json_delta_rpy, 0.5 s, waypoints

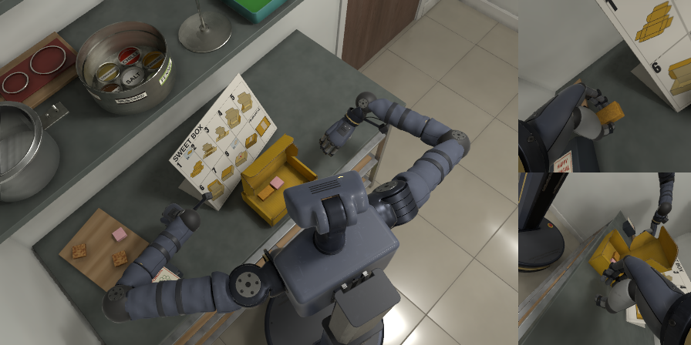R 431 -289 922, 19 16 -97, -34 94 9, 27, tips 15 26 124, 21 68 125, 4 68 125, -13 68 121, -27 70 109. L 460 315 934, 0 1 -100, -92 -39 0, 28, tips 15 -25 124, 24 -68 126, 7 -68 126, -10 -42 58, -21 -41 53. Base. Camera -224 241 2392, 43 -15 -89, -48 -87 -9

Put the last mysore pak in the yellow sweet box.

{"right": {"position": {"x": 0.4, "y": -0.3, "z": -0.3}, "rotation": {"roll": 0.0, "pitch": 0.1, "yaw": -0.1}, "thumb": {"thumb_x": 0.1, "thumb_y": -0.8, "thumb_z": 0.1}, "index": {"index_x": 0.0, "index_y": 0.1, "index_z": 0.0}, "middle": {"middle_x": 0.0, "middle_y": 0.1, "middle_z": 0.0}, "ring": {"ring_x": 0.0, "ring_y": -0.4, "ring_z": 0.0}, "little": {"little_x": -0.1, "little_y": 0.1, "little_z": 0.0}}, "left": {"position": {"x": -52.0, "y": -115.6, "z": 0.4}, "rotation": {"roll": -0.3, "pitch": 0.0, "yaw": -8.7}, "grip": 0.14, "thumb": {"thumb_x": 1.0, "thumb_y": -7.0, "thumb_z": -1.0}, "index": {"index_x": -0.7, "index_y": 3.4, "index_z": -1.3}, "middle": {"middle_x": -0.3, "middle_y": 4.2, "middle_z": -1.4}, "ring": {"ring_x": -0.2, "ring_y": -0.2, "ring_z": -0.3}, "little": {"little_x": 0.6, "little_y": 0.8, "little_z": 0.6}}}
